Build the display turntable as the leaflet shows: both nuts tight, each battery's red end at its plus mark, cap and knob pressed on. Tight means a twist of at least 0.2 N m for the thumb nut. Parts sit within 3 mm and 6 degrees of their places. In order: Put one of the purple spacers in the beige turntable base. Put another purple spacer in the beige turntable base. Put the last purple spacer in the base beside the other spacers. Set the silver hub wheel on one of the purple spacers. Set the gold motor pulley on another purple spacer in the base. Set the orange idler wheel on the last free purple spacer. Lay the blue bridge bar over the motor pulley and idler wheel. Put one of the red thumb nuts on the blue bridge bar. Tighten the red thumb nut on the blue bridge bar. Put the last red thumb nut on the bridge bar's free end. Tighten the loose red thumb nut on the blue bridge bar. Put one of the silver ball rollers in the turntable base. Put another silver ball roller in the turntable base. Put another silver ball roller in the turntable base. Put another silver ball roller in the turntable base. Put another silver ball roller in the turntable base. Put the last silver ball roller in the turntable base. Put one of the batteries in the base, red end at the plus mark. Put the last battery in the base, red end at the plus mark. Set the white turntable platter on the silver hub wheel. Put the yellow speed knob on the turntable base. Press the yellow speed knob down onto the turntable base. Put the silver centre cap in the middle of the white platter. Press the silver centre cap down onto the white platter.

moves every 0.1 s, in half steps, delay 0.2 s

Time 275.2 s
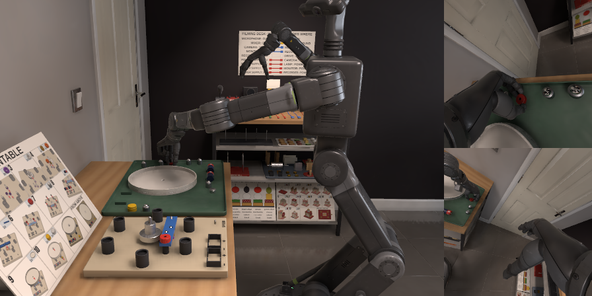C516 R534536681500600500403500524096t515488623i521606624m504606625r487607622l472604602e611527719 L446620626501600499557498418022t515474625i524436625m506438626r490460566l479461560e494552539

Lr500500497l501500497
Lt501486496i499507498m500505498r500500497
Lt500493499i499504499m500503499r500500499l501500500
Lt500501500i500500499m499500500r500500502l499500502
Lt500502500i500499500m500499500
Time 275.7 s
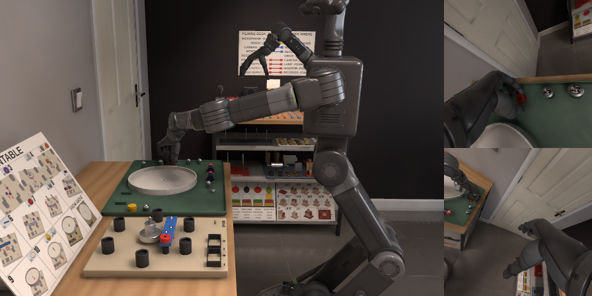C516 R534536681500600500403500524096t515488623i521606624m504606625r487607622l472604602e611527719 L446620626501600499557498418019t515471624i524437626m506438625r490460563l479461557e494552539

Lt500502500i500498500m500498500
Lt500502500i500497500m500497500
Lt500502500
Lt500501500i500497500m500497500
Lt500499500
Li500499500r500500501l501500501
L502500498
hold
